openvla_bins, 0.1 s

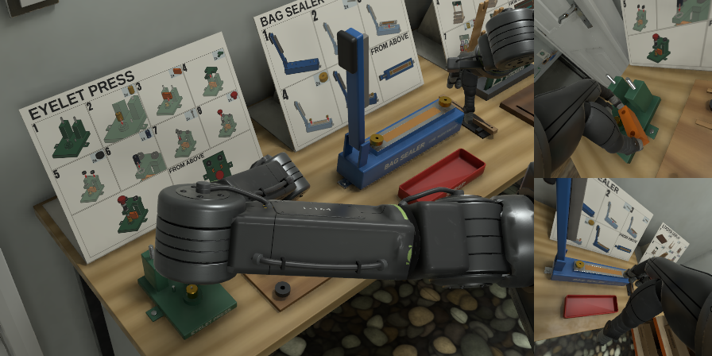R 331 -133 1118, -1 73 68, -5 -68 73, 81, tips 13 -10 103, 18 89 104, 3 89 105, -11 90 102, -24 88 86. L -83 116 1111, -3 63 77, 99 -8 10, 34, tips 13 -6 105, 13 -67 105, 5 -38 53, -8 -36 47, -18 -35 42. Base. Camera 939, 1 -73 -68

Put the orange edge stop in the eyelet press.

128 128 128 128 128 128 255 128 128 128 128 128 128 128 128 128 128 128 128 128 128 128 124 130 126 128 118 118 57 128 128 128 128 128 128 128 128 128 128 128 128 128 128 128 128 128 128
